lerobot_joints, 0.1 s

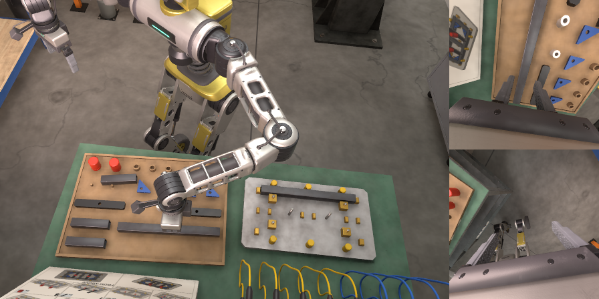R joints 83 54 -57 123 -78 115 -109, 343 -213 226, 0 0 -100, 0 -100 0, 110. L joints 90 68 -91 93 -90 89 -26, 449 389 110, 0 0 -100, -78 -63 0, 41. Torso joints 410. Base. Camera 639 666 1032, -42 -31 -85, -66 75 6
{"right_j1.pos": 82.7, "right_j2.pos": 53.7, "right_j3.pos": -57.2, "right_j4.pos": 123.4, "right_j5.pos": -78.3, "right_j6.pos": 114.7, "right_j7.pos": -109.0, "right_grip.pos": 100, "left_j1.pos": 89.8, "left_j2.pos": 68.0, "left_j3.pos": -90.8, "left_j4.pos": 92.7, "left_j5.pos": -90.1, "left_j6.pos": 89.1, "left_j7.pos": -26.2, "left_grip.pos": 37, "t1.pos": 410.4, "forward.pos": 0.0, "left.pos": 0.0, "turn_left.pos": 0.0}

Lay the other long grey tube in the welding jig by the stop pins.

{"right_j1.pos": 82.7, "right_j2.pos": 53.7, "right_j3.pos": -57.2, "right_j4.pos": 123.3, "right_j5.pos": -78.3, "right_j6.pos": 114.7, "right_j7.pos": -109.0, "right_grip.pos": 100, "left_j1.pos": 86.4, "left_j2.pos": 67.8, "left_j3.pos": -91.8, "left_j4.pos": 92.3, "left_j5.pos": -91.5, "left_j6.pos": 85.0, "left_j7.pos": -26.2, "left_grip.pos": 37, "t1.pos": 410.4, "forward.pos": 0.0, "left.pos": 0.1, "turn_left.pos": 0.0}
